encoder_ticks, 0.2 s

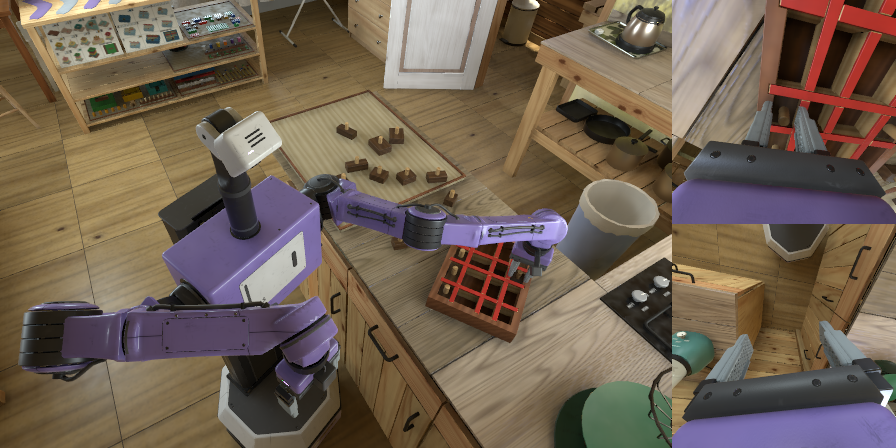R joints 170 31 41 106 4 -107 77, 392 -160 336, 0 0 -100, 0 100 0, 94. L joints 105 0 -66 61 92 -92 75, 565 523 69, 0 0 -100, -98 -20 0, 34. Torso joints 759. Base. Camera 600 -337 1067, -42 50 -75, 77 64 0
3982,2401,2516,3250,2096,833,2924,94,3239,2043,1301,2744,3098,1000,2897,34,759,0,0,2048

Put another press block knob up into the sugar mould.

3982,2401,2516,3250,2096,833,2924,94,3245,2043,1300,2743,3096,994,2900,34,759,0,0,2048
